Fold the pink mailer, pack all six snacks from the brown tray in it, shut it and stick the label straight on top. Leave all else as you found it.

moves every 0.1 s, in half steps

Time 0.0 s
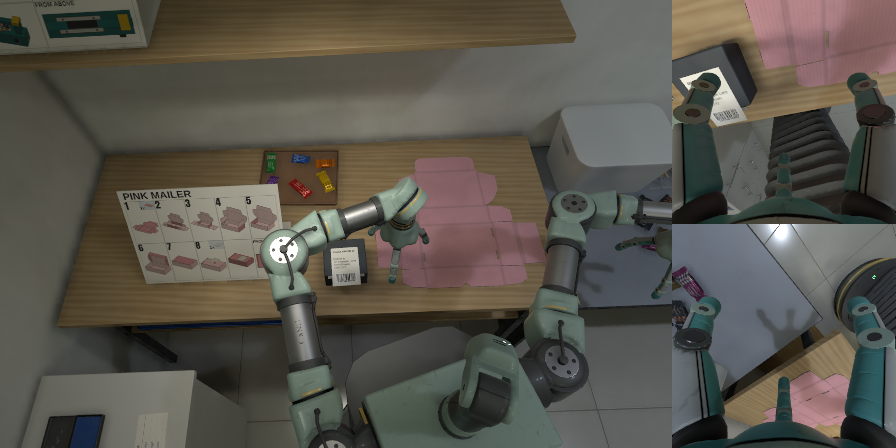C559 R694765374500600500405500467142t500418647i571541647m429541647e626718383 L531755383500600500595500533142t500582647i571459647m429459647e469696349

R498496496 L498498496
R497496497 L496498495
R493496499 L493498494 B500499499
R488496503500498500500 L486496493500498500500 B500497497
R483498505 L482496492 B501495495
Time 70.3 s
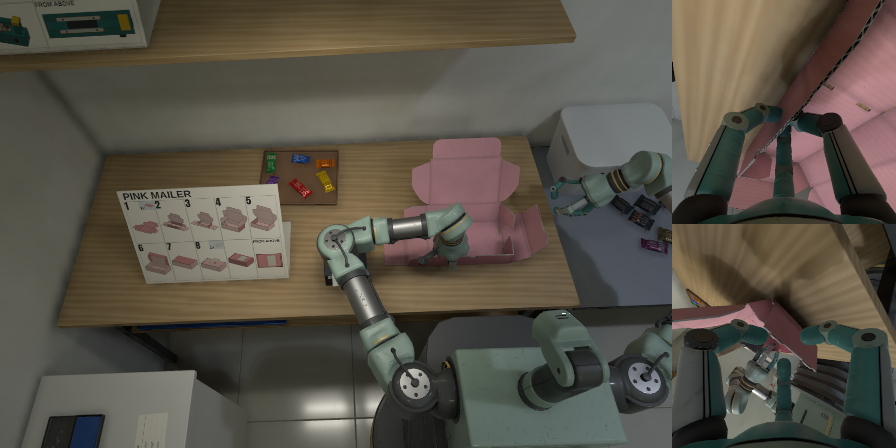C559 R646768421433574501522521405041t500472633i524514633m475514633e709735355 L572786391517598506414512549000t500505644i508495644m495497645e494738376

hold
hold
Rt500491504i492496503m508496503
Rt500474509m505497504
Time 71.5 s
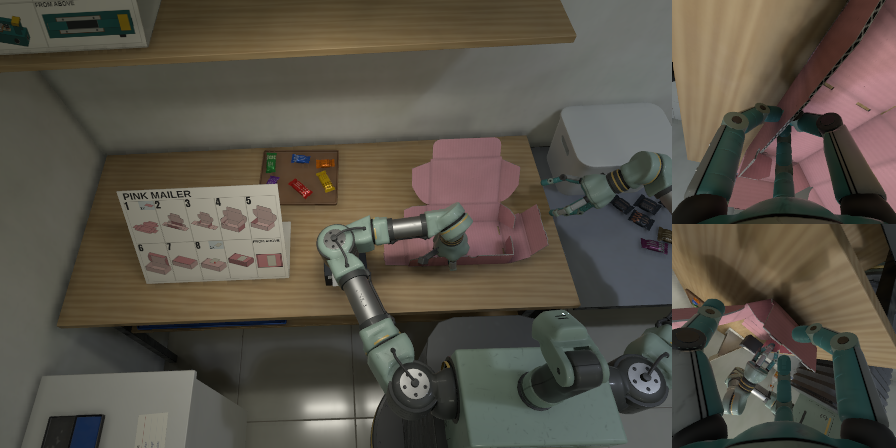C559 R646768421433575501522521405073t500421647i517510645m471517646e709735355 L572786391517598506414512549000t500505644i508495644m495497645e494738376

Rt500497500i503502503
Rt500497500
Rt500497500
hold
R501516506496500502500
R507546515484500501500 L500528500
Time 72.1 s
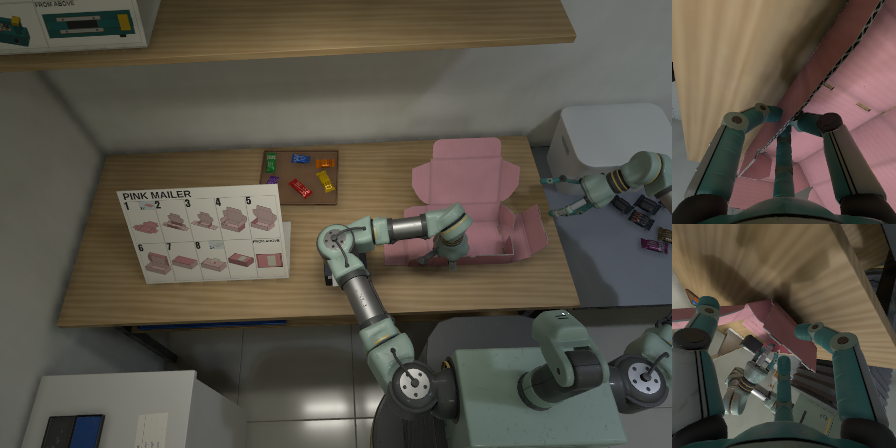C559 R646768421433574501522521405079t500417646i519512647m469518646e709735355 L572786391517598506414512549000t500505644i508495644m495497645e494738376

R502568520480498500500
R489568517482498500500 L500528502
R469550511488498499500
R450526504490498499500
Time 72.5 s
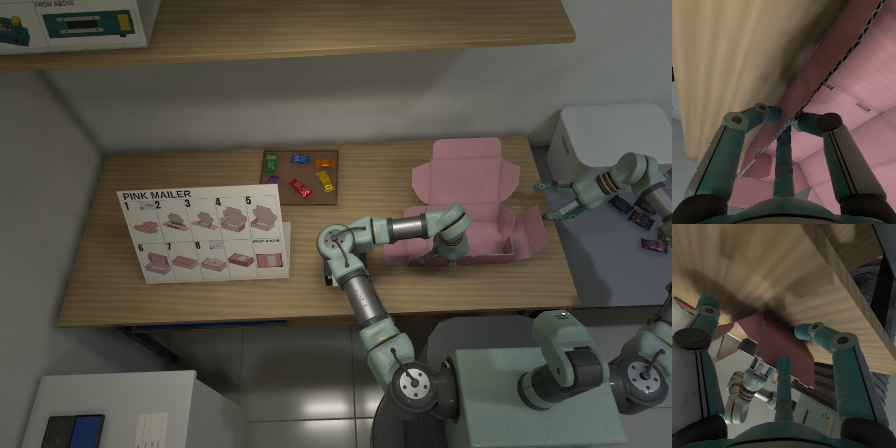C559 R645779424433574492523511403079t500417646i519512647m469518646e704739361 L572786391517598506414512549000t500505644i508494644m495497645e494738376

R436508501492498499500
R428496500492496499500
R424492500492496499500
R426494496490496499500m499500500
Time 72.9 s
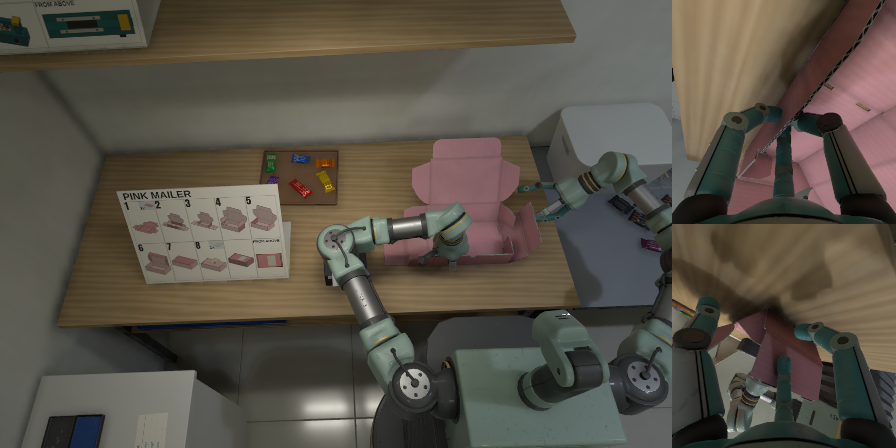C559 R634779424433573488525506403078t500417646i519512647m470518646e698740366 L572786391517598506414512549000t500505644i508494644m495497645e494738376

R427498490486498501500
R431498482484498501500m498501501
R438500473482498500500m497501501
R449500460482498500500m496502502
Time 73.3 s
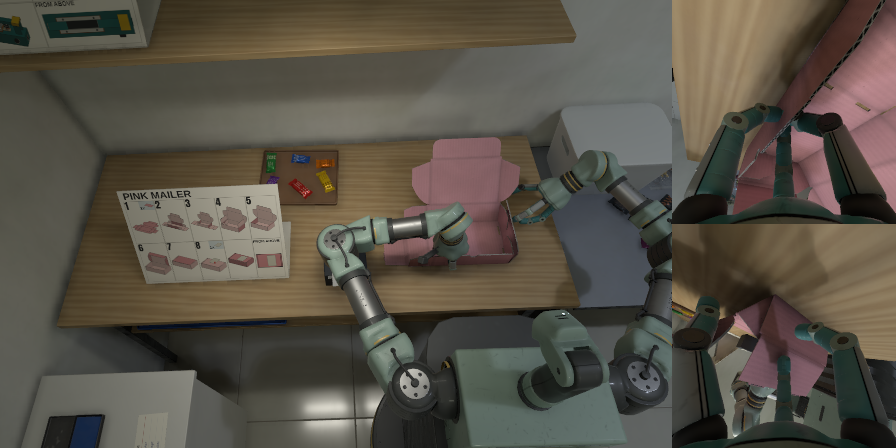C559 R623779421433572480526498404078t500417646i519512647m470518646e693740370 L572786391517598506414512549000t500505644i508494644m495497645e494738376

R462500449484500501500
R473500438488500501500t500499499m496502501e521502484
R483500442492500499500t500495498m495503501e524502482
R491502461t500492497
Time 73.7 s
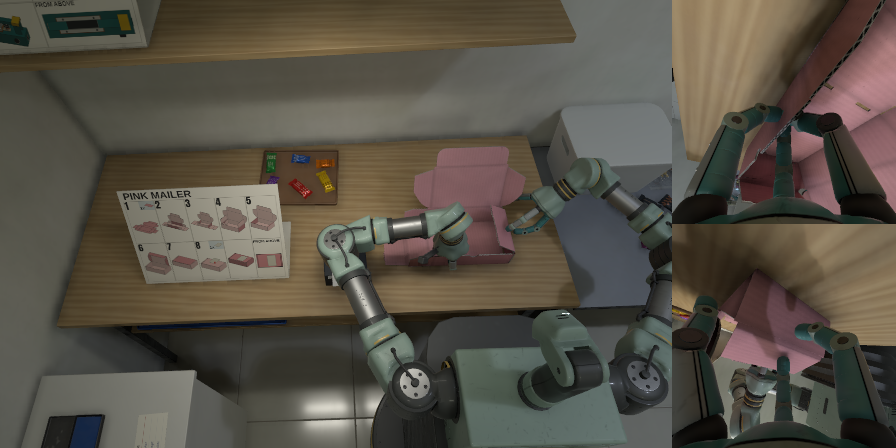C559 R618779412433570475526491404082t500414645i519512647m467518647e695741368 L572786391517598506414512549000t500505644i508494643m495497645e494738376

Rt500493497m499503500
Rt500495498m502502500
Rt500501501m506501499
Rt500508504m509500499
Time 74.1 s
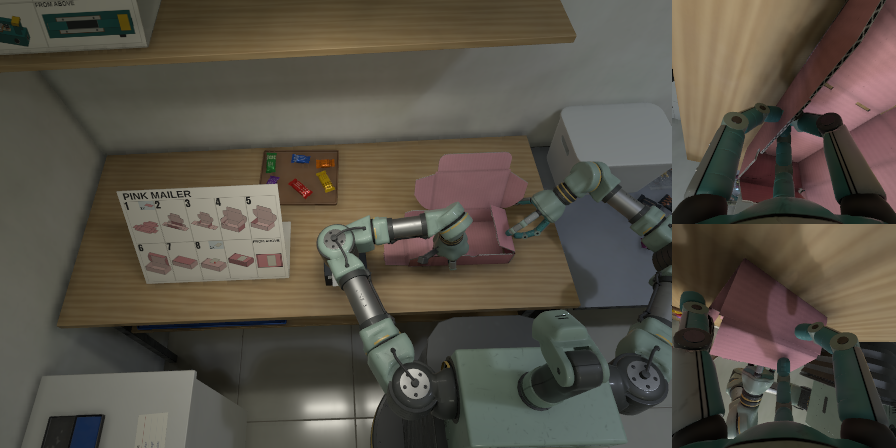C559 R618779410433570474526490404088t500406642i519512647m466519647e696741367 L572786391517598506414512549000t500505644i508494643m495497645e494738376

R498502498
R499502492502498498500 L500528500496500502500
R499504486504500498500 L500528502494500501500
R493504485507504493500t500505501m498498500 L500528502492500501500
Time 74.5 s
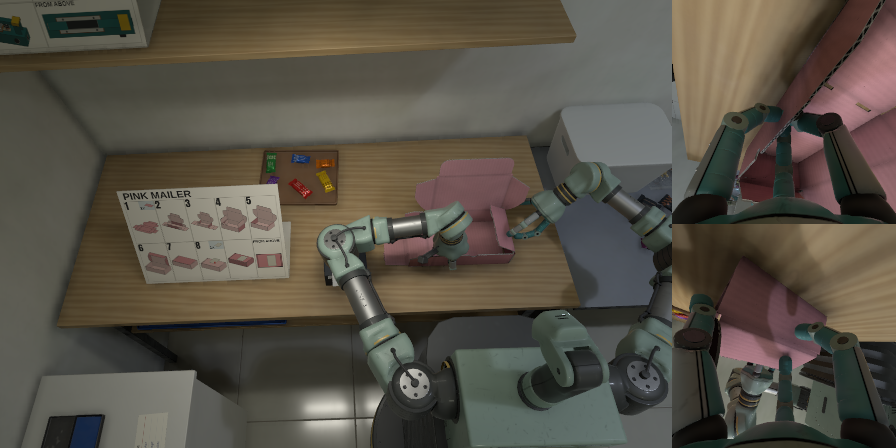C559 R618779409433570475526490404082t500411644i519512647m471519646e697741367 L572786391517598505414513549000t500505644i508494643m495497645e494738376

R487504487507510487500m496497501 L500526502492500501500
R483504489505516482500t500508502m494497501
R481504490506516480500t500509504m493497502
R485504491503512484500t500509505m494498502
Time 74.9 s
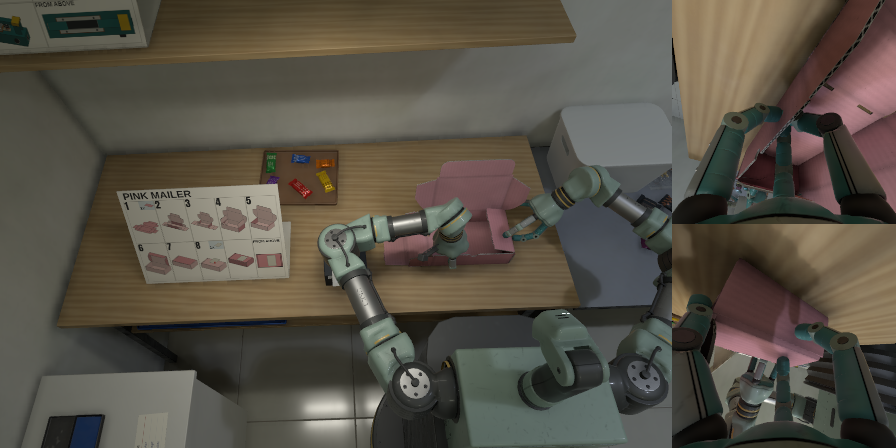C559 R616779408437576482518492402084t500411643i519512647m466517647e698740365 L572786392517599501414514549000t500505644i508494643m495497645e494738377

R489502493503506490500t500510506m497500502
hold
hold
hold
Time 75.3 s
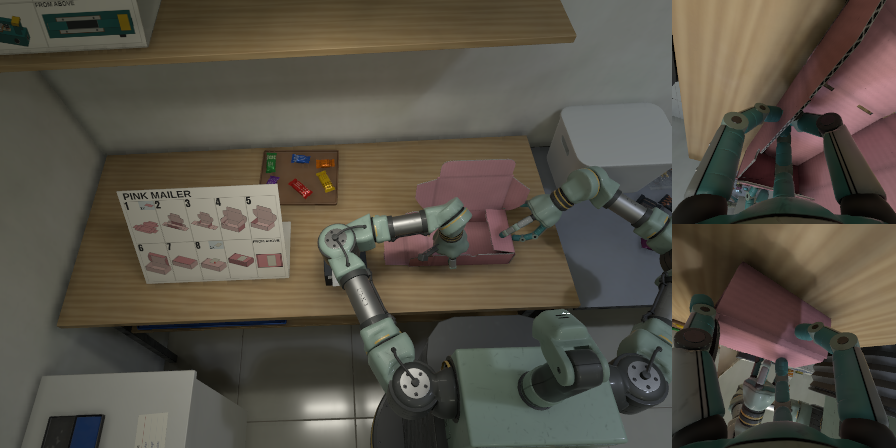C559 R616779408439578486514493401085t500412645i519512647m463517648e699739365 L572786392517599501414514549000t500505644i508494643m495497645e494738377

R492504495502498496500
R492506497507500493500
R490514497516504479500
R486522497525506466500
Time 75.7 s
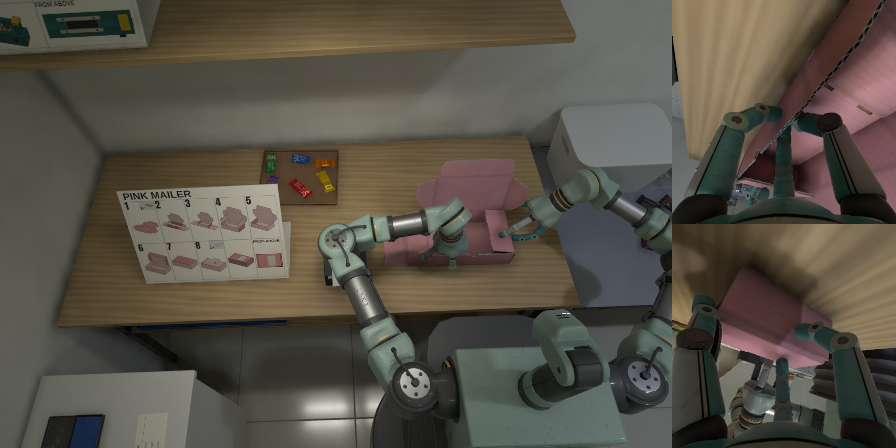C559 R615780409441580490512496401085t500413645i519512647m463518649e699738365 L572786392517599501414514549000t500505644i508494643m495497645e494738377

R484530497526510454500
R484534497520512452500
R488530497511508463500
hold
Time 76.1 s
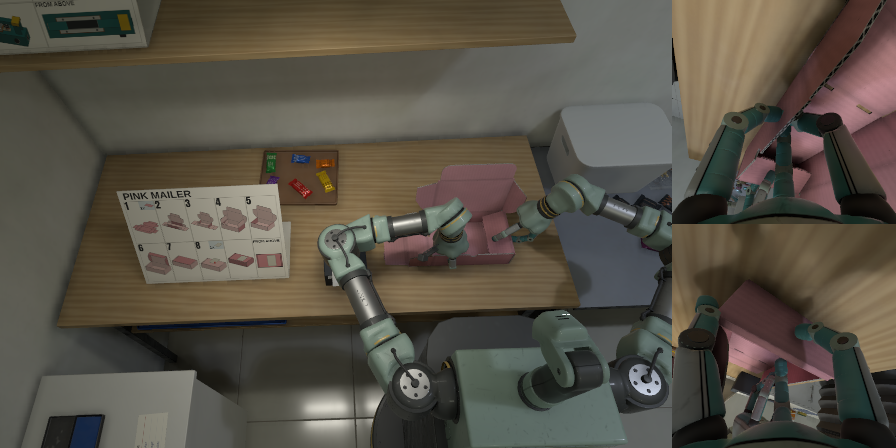C559 R614784409462592505505507400084t500415646i519512647m461517649e695733368 L572786392517599502414514549000t500505644i508494644m495497645e494738377

R498514498
hold
hold
Rt500498498i490494500m517495499
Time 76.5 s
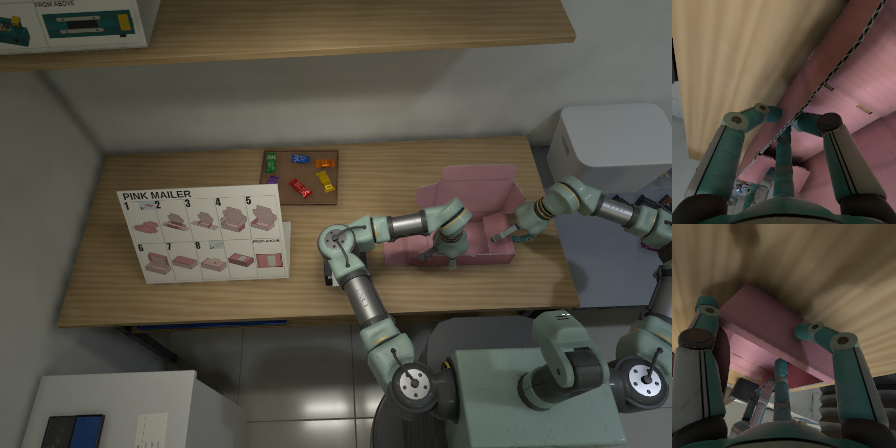C559 R614784409464593506505509401084t500415647i519512647m461517649e694732369 L572786392517599502414514549000t500505644i508494644m495497645e494739377

Rt500495496
R498510498496500498500t500493494i490494499m515496499
Rt500494496i487494497
Rt500497499i486495496
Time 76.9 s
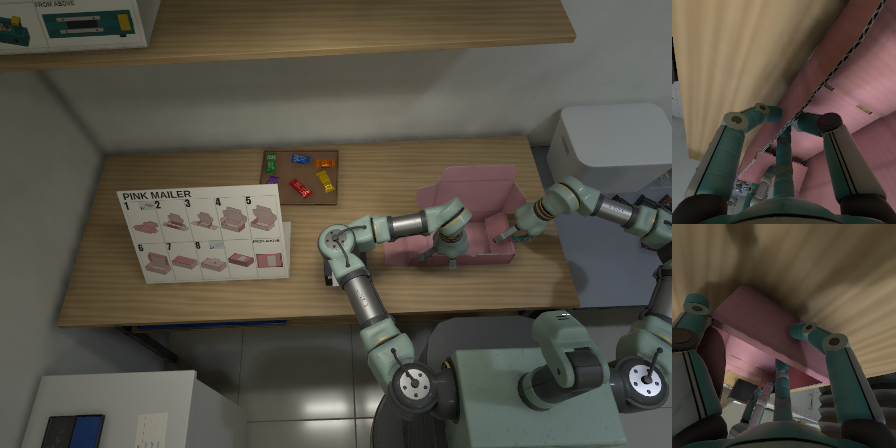C559 R614785409465594505505507400079t500408641i516507649m470514649e694732369 L572786392517599501414514549000t500505644i508494643m495497645e494739377

Rt500504504i486496496
Rt500513508
hold
Rt500508503
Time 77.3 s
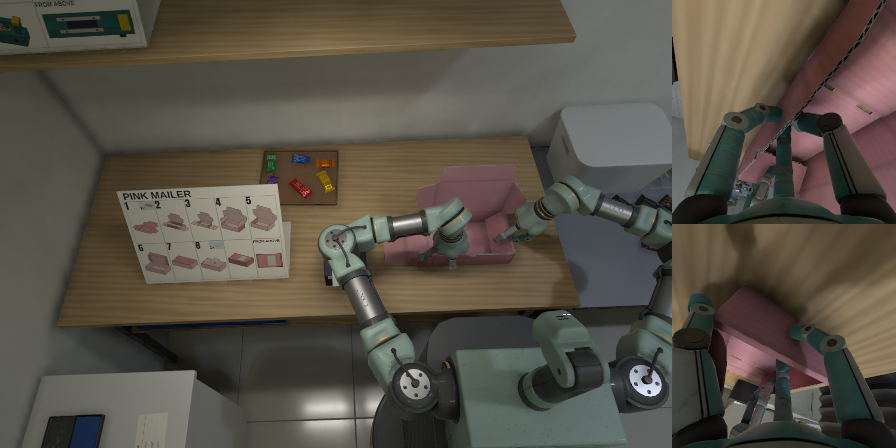C559 R615785409465594505505507400077t500411644i515508650m470515650e694732369 L572786392517599501414514549000t500505644i508494643m495497645e494739377

Rt500508502i487494494
hold
hold
Rt500505503
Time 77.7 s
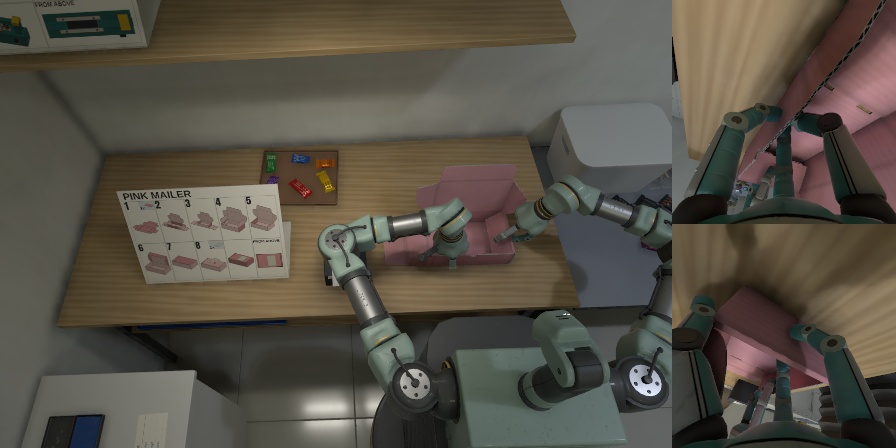C559 R615785409465594505505507400075t500414644i515508649m471515649e694732369 L572786392517599501414514549000t500505644i508494644m495497645e494738377

Rt500504504
Rt500508505i487495495m514494498
Rt500507504m513494499
Rt500509504
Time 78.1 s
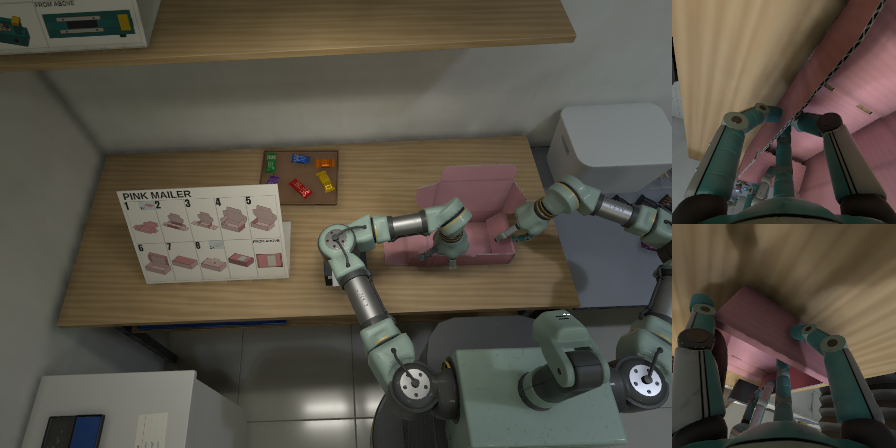C559 R614785409465594505505507400075t500411645i515509650m474514650e694732369 L572786392517599501414514549000t500505644i508494643m495497645e494738377

Rt500510504i486494495m508496499
Rt500511503m506497499
Rt500509501m506498498
Rt500509501i487493494
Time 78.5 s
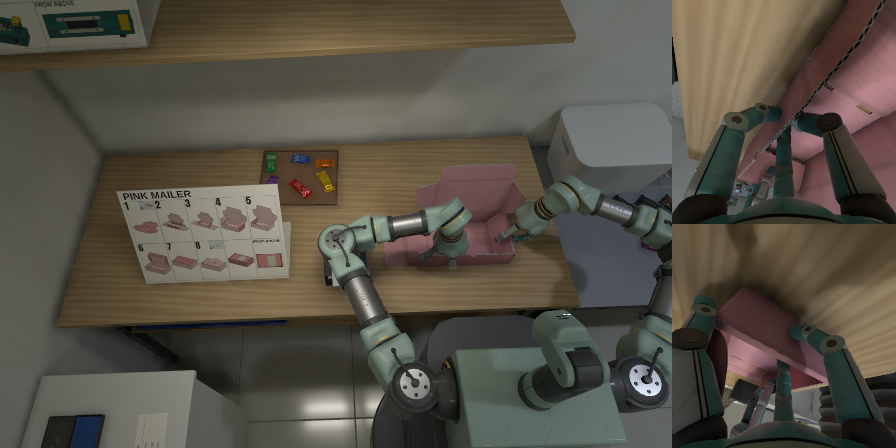C559 R615785409465594505505507400072t500414645i515509650m475513651e694732369 L572786392517599501414514549000t500505644i508494643m495497645e494738377

hold
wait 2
R494506498500498500500
hold
R494506498500496500500
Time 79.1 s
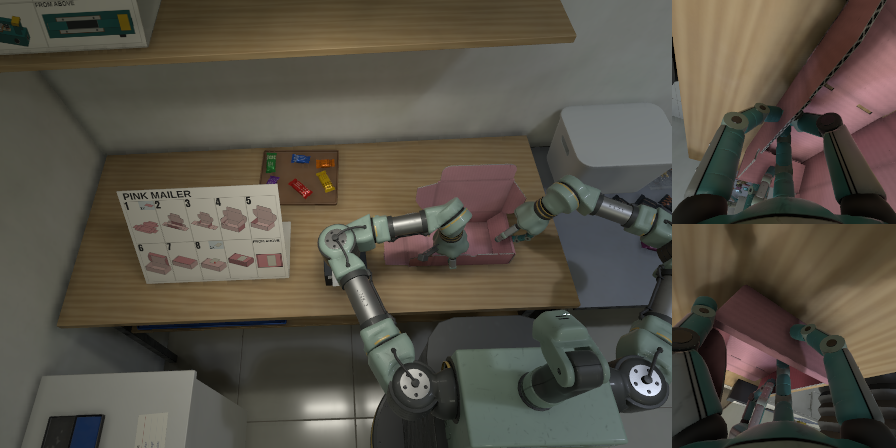C559 R615785409465594505506507400070t500416644i515508650m475513650e694732369 L572786392517599501414514549000t500505644i508494643m495497645e494738377

R496506498500496500500
R496506498502496500500
R496506498502496500500
hold
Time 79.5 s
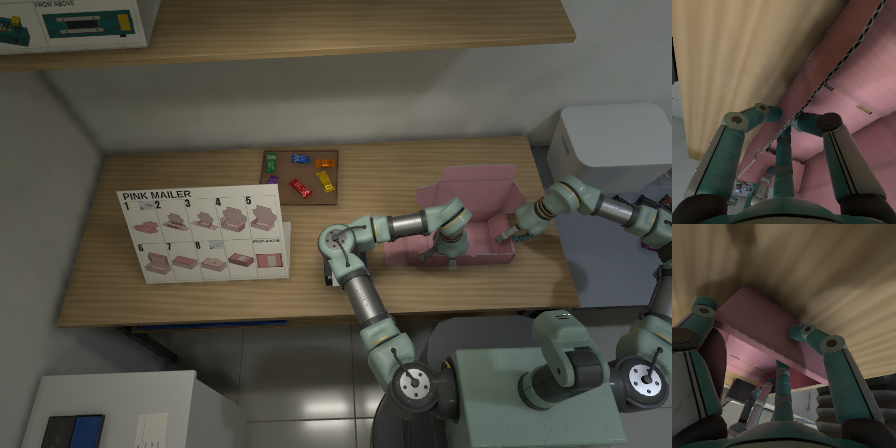C559 R615785409465594505508508401070t500416644i514508649m475513650e694732369 L572786392517599501414514549000t500505644i508494644m495497645e494738377

R496504498500496498500
R496504498500496498500
hold
R496504498500498500500
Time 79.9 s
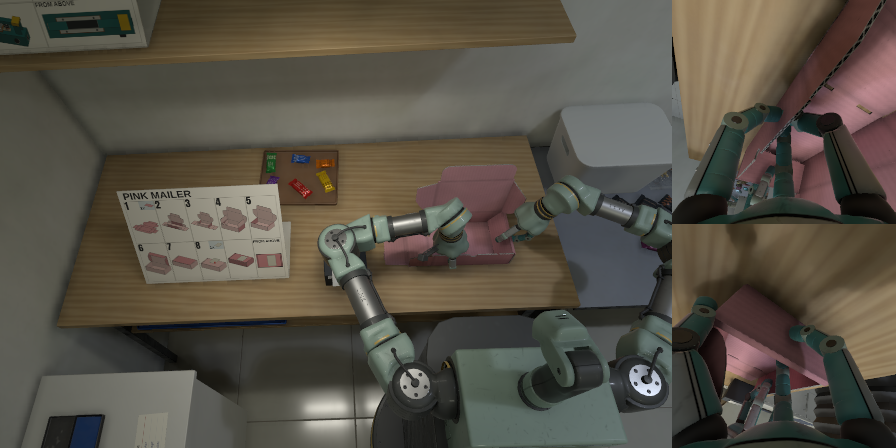C559 R615785409466594505509509401069t500416644i513508649m475512650e694732369 L572786392517599501414514549000t500505644i508494644m495497645e494738377

hold
hold
Rt500506505i494496498m508498497
Rt500513507i485491491m515493497
Rt500513507m515494497
